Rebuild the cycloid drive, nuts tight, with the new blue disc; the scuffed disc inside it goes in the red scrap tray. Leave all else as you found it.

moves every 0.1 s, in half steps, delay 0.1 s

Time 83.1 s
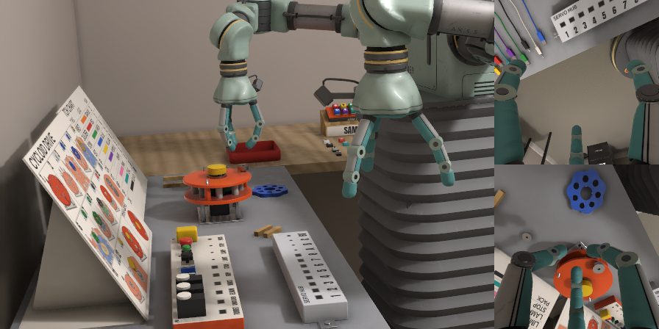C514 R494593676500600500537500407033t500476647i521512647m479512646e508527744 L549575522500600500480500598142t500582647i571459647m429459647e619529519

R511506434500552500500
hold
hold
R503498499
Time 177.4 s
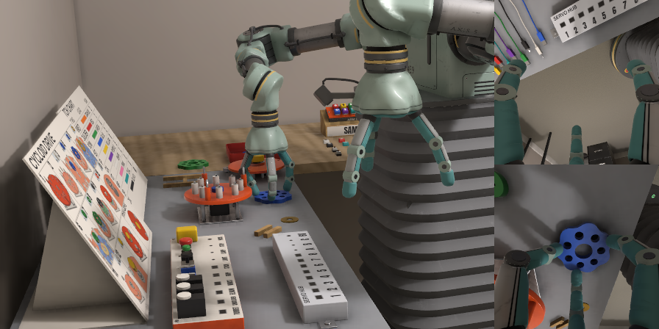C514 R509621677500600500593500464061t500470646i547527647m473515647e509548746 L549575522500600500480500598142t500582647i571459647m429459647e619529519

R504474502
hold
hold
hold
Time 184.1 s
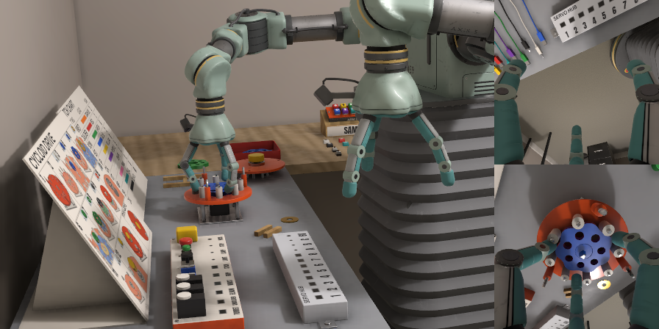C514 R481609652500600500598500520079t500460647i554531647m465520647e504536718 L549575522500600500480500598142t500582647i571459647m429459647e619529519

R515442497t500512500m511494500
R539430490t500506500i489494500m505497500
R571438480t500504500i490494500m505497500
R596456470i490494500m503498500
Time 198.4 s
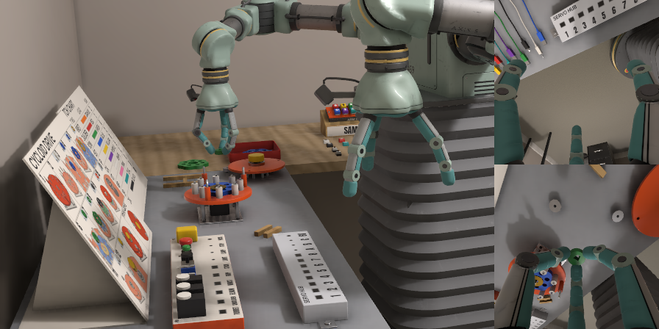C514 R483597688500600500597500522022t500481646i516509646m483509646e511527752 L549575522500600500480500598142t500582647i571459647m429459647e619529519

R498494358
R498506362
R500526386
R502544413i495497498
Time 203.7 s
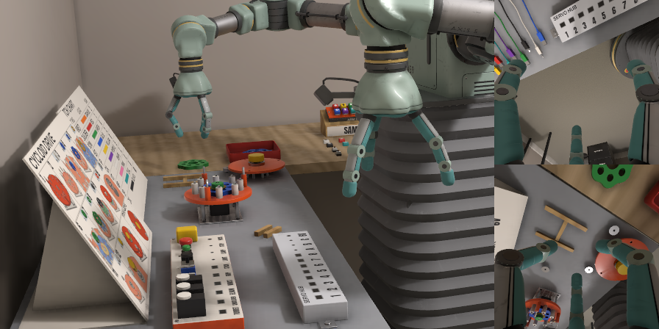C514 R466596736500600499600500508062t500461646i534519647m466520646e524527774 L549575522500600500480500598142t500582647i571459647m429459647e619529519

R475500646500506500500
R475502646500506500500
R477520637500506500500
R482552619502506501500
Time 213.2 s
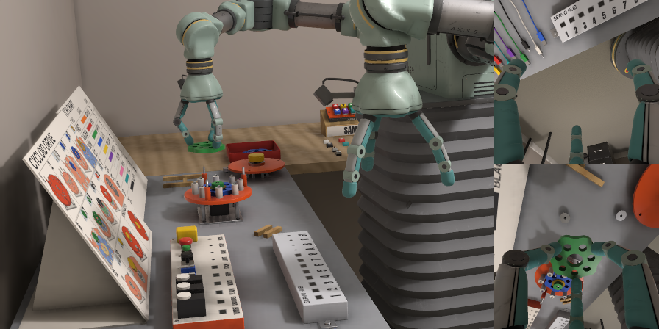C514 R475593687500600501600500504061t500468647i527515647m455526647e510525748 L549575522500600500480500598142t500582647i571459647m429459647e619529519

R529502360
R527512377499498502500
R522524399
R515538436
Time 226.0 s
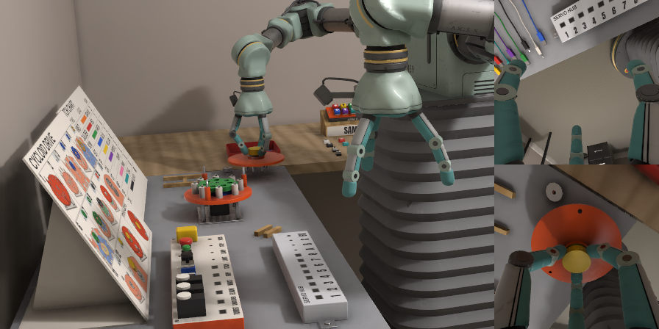C514 R504609734500600500600500505033t500475645i521511645m479512646e542534791 L549575522500600500480500598142t500582647i571459647m429459647e619529519

R493368465e479442480
R484394429
R474428397
R467462371
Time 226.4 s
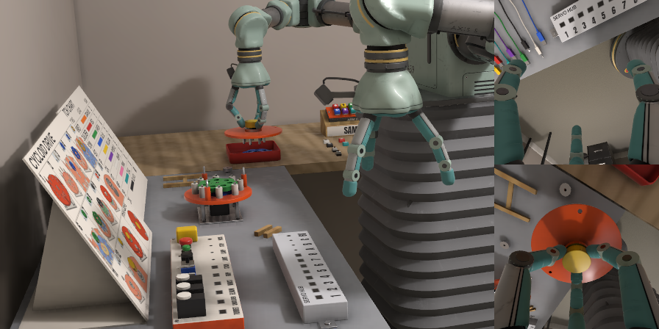C514 R502590729499600500600501504033t500475645i521511645m479512646e540526789 L549575522500600500480500598142t500582647i571459647m429459647e619529519

R464482360
R464492356
R464494356
R465496357
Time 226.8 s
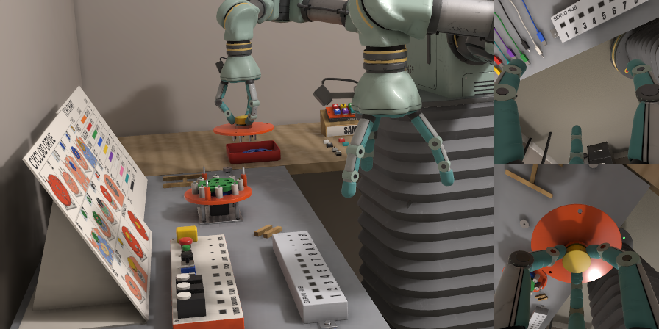C514 R496586708500600501600500504033t500475645i521511645m479512646e524522773 L549575522500600500480500598142t500582647i571459647m429459647e618529519

R465496357
R464498356
R464498356i486494493m514491493
R464498356
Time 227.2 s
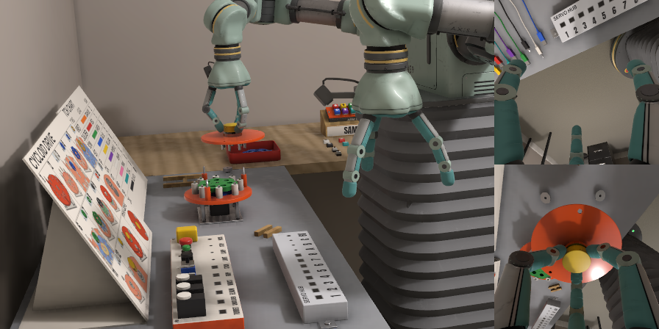C514 R490586685500600501600500504033t500475645i521511645m479512646e512522752 L549575522500600500480500598142t500582647i571459647m429459647e619529519

R465502361
R470516379497502501500
R477532405
R485542441
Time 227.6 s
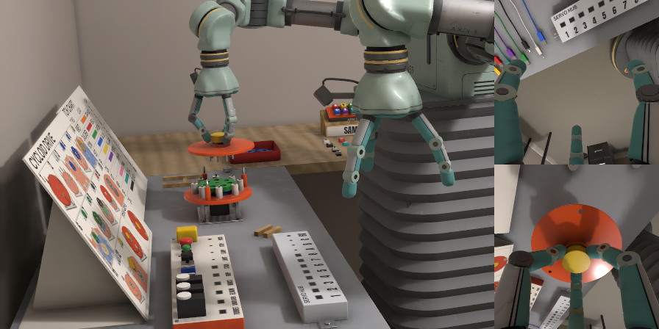C514 R484587662500600501600500504033t500475645i520511645m478512646e505522729 L549575522500600500480500598142t500582647i571459647m429459647e619529519

R494542472
R499530493
hold
hold
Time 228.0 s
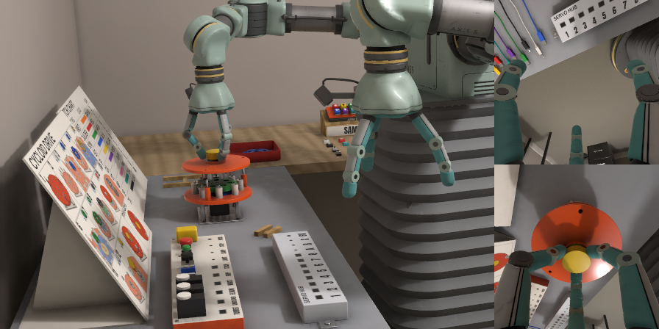C514 R482594654500600500600500503033t500475645i520511645m478512646e504527722 L549575522500600500480500598142t500582647i571459647m429459647e619529519

hold
hold
hold
hold
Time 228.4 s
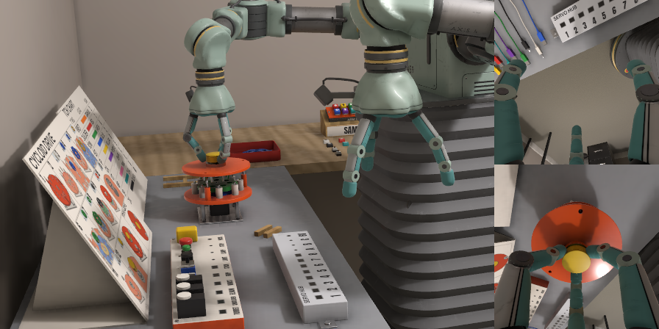C514 R482594654500600500600500503033t500475645i520511645m478512646e504528721 L549575522500600500480500598142t500582647i571459647m429459647e619529519

hold
R502496505
hold
hold
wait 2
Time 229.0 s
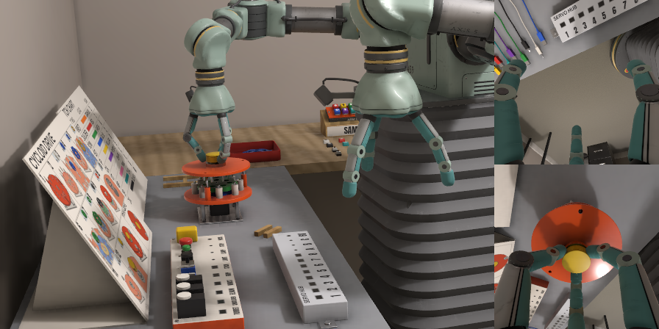C514 R482595655500600500600500503033t500475645i520511645m478512646e504528722 L549575522500600500480500598142t500582647i571459647m429459647e619529519

R503500504500498500500
R503504504500496500500
R503508504
R501510503
R501506503500498500500
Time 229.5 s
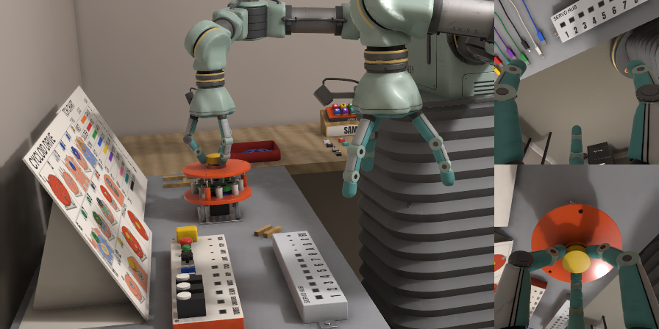C514 R482596655500600500600500505033t500475645i520511645m478512646e504528722 L549575522500600500480500598142t500582647i571459647m429459647e619529519

hold
hold
hold
R502504501
R502510501
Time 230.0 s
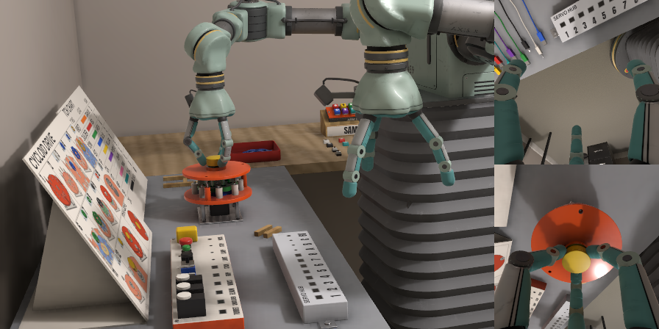C514 R482597655500600500600500506033t500475645i520511645m478512646e504529722 L549575522500600500480500598142t500582647i571459647m429459647e619529519

hold
R503510504
hold
hold
R503506504
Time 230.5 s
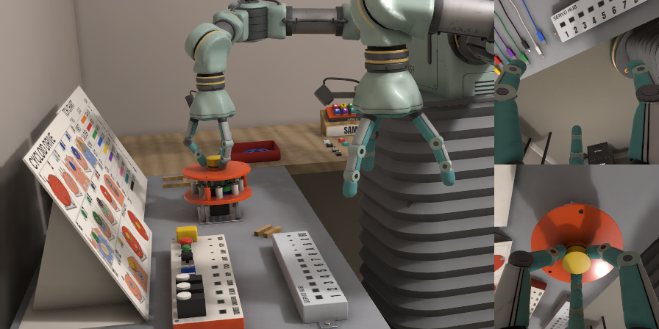C514 R482597655500600500600500505032t500476645i520512644m478512645e504529722 L549575522500600500480500598142t500582647i571459647m429459647e619529519

R503502504
R502502501i487494495
R500502500500498500500
R503502499500502500500
R504502500500504500500
R505502503500502500500
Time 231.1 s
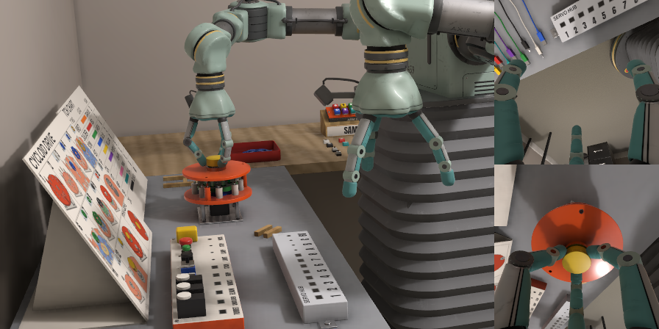C514 R482597655500600500600500505032t500476645i520512645m478512645e504529721 L549575522500600500480500598142t500582647i571459647m429459647e619529519

R506502505500496500500
R504498506
R503494508
R499494506500502500500
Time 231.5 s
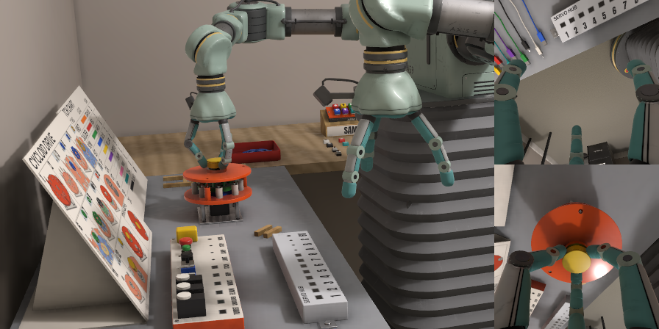C514 R482598655500600500600500506033t500476645i520512645m478512646e504530722 L549575522500600500480500598142t500582647i571459647m429459647e619529519

R497494505500506500500
R496496503500504500500
R498496499500498500500
hold
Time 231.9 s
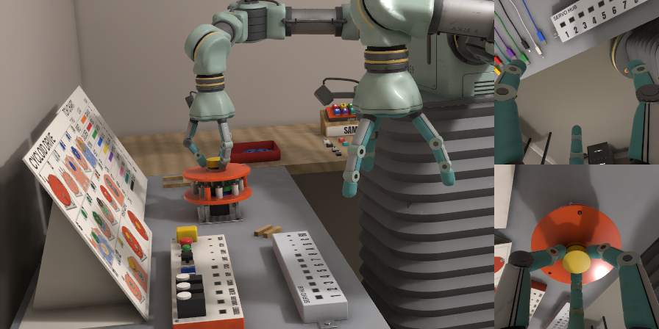C514 R482597655500600500600500504033t500476645i520512645m478512646e504530722 L549575522500600500480500598142t500582647i571459647m429459647e619529519

R504496500500498500500
hold
hold
Rt499510496m515492493
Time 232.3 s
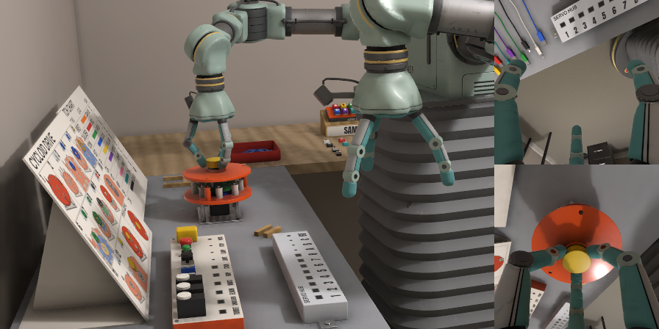C514 R482598655500600500600500506033t500476645i520512645m478512646e504530722 L549575522500600500480500598142t500582647i571459647m429459647e619529519

hold
hold
R503500504
R503504504
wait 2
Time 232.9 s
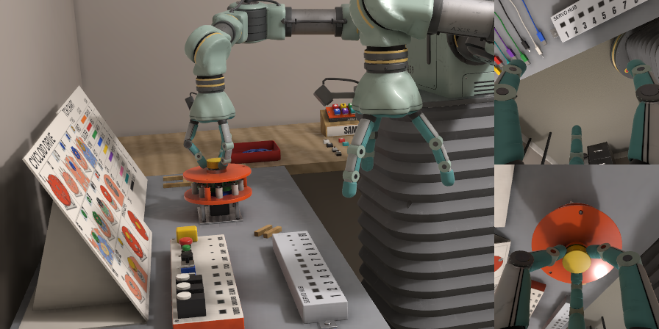C514 R482598655500600500600500506033t500476645i521512645m478512646e504530722 L549575522500600500480500598142t500582647i571459647m429459647e619529519

hold
hold
R502502501
R502506501
R502510501
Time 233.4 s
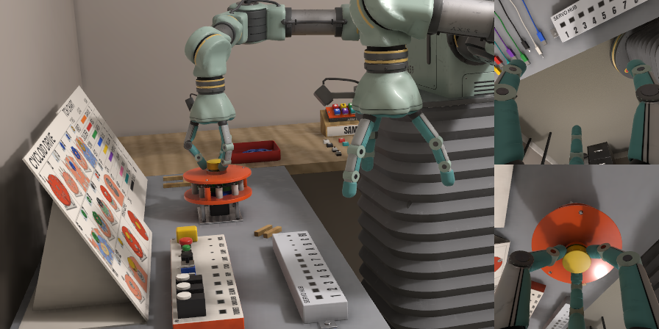C514 R482599655500600500600500506033t500476645i521512645m479512646e504530722 L549575522500600500480500598142t500582647i571459647m429459647e619529519

R503510504
R503508504
hold
hold
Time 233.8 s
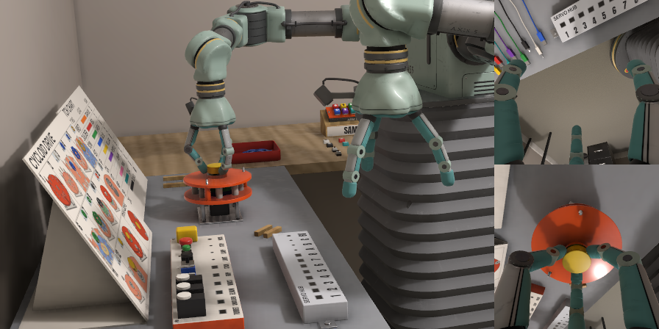C514 R482601655500600500600500506033t500476645i521512645m479512646e504532721 L549575522500600500480500598142t500582647i571459647m429459647e619529519

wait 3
R501494503t499508497i489495496m512493495
Rt500503499i496498498m505497498
Rt500499500i501500500m499500500
R502492501t500498500i502501500m498501500
R502480501t500497500i502501500m498501500
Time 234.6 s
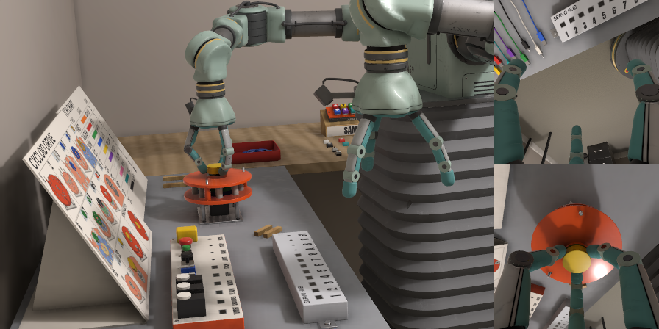C514 R482601655500600500600500506035t500475646i522512645m478513646e504532722 L549575522500600500480500598142t500582647i571459647m429459647e619529519

R503466508
R510458541500492500500
R517460581500484500500
R521470616500476500500t500499500i502502500m499501500
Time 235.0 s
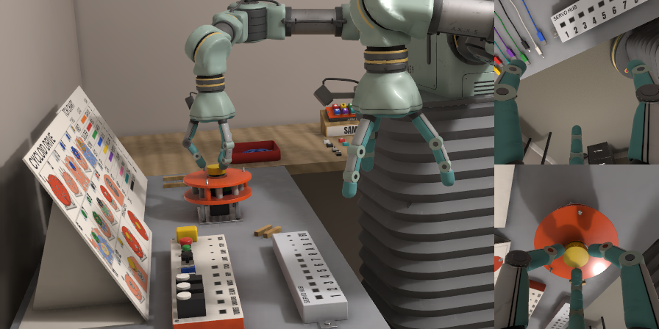C514 R482597656500600500600500507039t500472646i523513646m476514646e504529723 L549575522500600500480500598142t500582647i571459647m429459647e619529519

R525484636500472500500t500498501i503502501m498501501
R528492644500472500500
R528496647500472500500t500498501
R528496647500472500500
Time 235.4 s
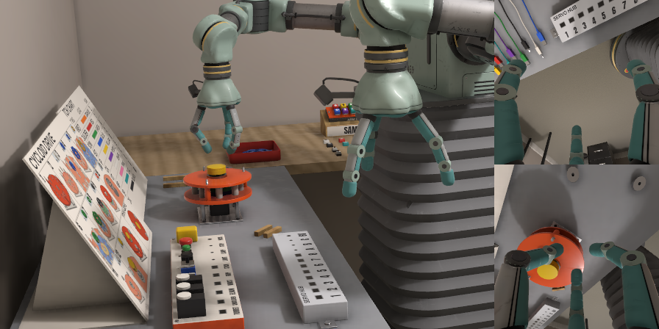C514 R485594676500600500598500520043t500470646i526515646m474515647e508526742 L549575522500600500480500598142t500582647i571459647m429459647e619529519

R528500647501470498500
R528512642501470498500
R526530634501472498500
R521564605500472500500
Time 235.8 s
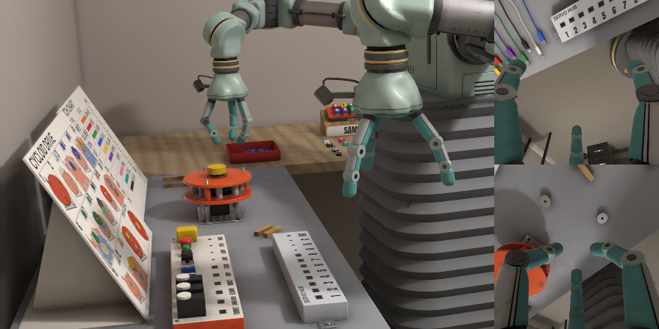C514 R490594699500600500593500536045t500469647i526515646m474515647e517525763 L549575522500600500480500598142t500582647i571459647m429459647e619529519

R514596574500472500500
R509610540500474500500
R506604519500478500500e496546495
R504572506500486500500e493530492
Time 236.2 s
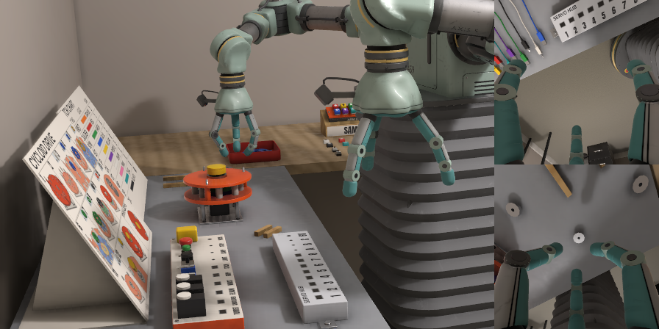C514 R492607713500600500587500550045t500469647i526515646m474515647e524531774 L549575522500600500480500598142t500582647i571459647m429459647e619529519

hold
R504514502
hold
hold
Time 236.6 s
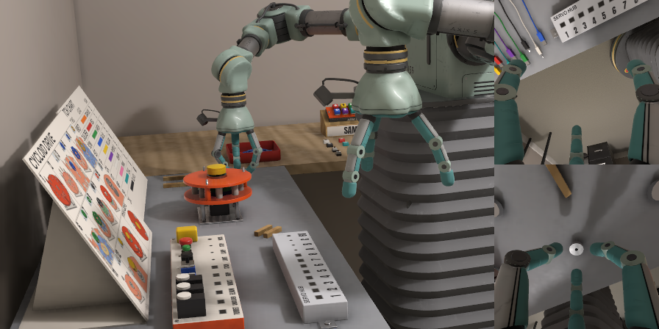C514 R492616714500600500583500555045t500469647i526515646m474515647e523535773 L549575522500600500480500598142t500582647i571459647m429459647e619529519

hold
hold
hold
R500496500
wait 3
R502512501t500504500i497498500m504498500
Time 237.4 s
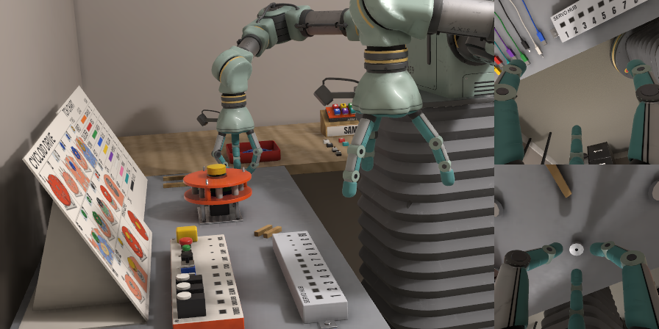C514 R492616713500600500583500555045t500469647i526515646m474515647e523535773 L549575522500600500480500598142t500582647i571459647m429459647e619529519

R502526501t500505500i496498500m505497500
R502540501t500505500i496498500
R502542501t500502499i497499499m503498499
R502532501t500507498i492495497m508495497
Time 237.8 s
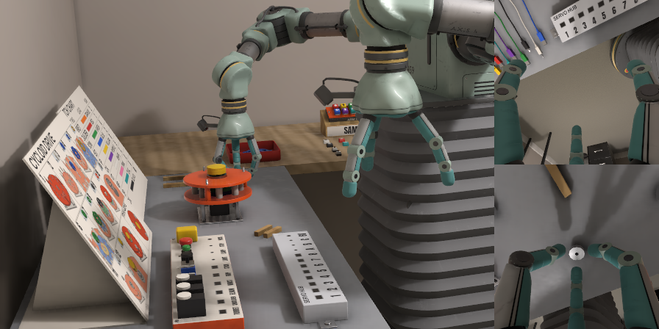C514 R492620713500600500583500555035t500474647i523513646m478512647e523537773 L549575522500600500480500598142t500582647i571459647m429459647e619529519

Rt500503499i498498499m503498499
Rt500506498i493496498m508495497
Rt500497501i503502502m496502501
hold
